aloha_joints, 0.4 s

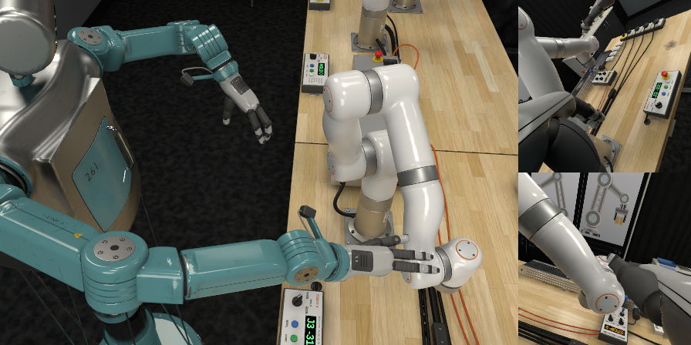R joints 94 28 -108 53 -77 23 -144, 710 -176 1314, 22 48 -85, 97 -9 20, 30, tips 55 104 74, 27 143 97, 4 153 102. L joints 61 53 -48 128 65 -84 34, 410 180 1328, 0 0 -100, -86 50 0, 96, tips 15 12 123, 21 -105 124, 4 -106 125. Torso joints 587. Camera 568 -720 2088, -10 70 -71, 99 11 -2
[1.065, 0.930, -0.831, 2.236, 1.139, -1.466, 0.592, 1.00, 0.015, 0.012, 0.123, 0.021, -0.105, 0.124, 0.004, -0.106, 0.125, 1.642, 0.487, -1.888, 0.926, -1.352, 0.394, -2.506, 0.31, 0.055, 0.104, 0.074, 0.027, 0.143, 0.097, 0.004, 0.153, 0.102, 0.587]

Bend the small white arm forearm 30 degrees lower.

[1.068, 0.931, -0.830, 2.236, 1.142, -1.468, 0.592, 1.00, 0.015, 0.012, 0.124, 0.021, -0.105, 0.125, 0.004, -0.107, 0.125, 1.837, 0.635, -2.123, 1.264, -1.626, 0.319, -2.112, 0.31, 0.056, 0.104, 0.074, 0.027, 0.143, 0.097, 0.004, 0.153, 0.102, 0.586]
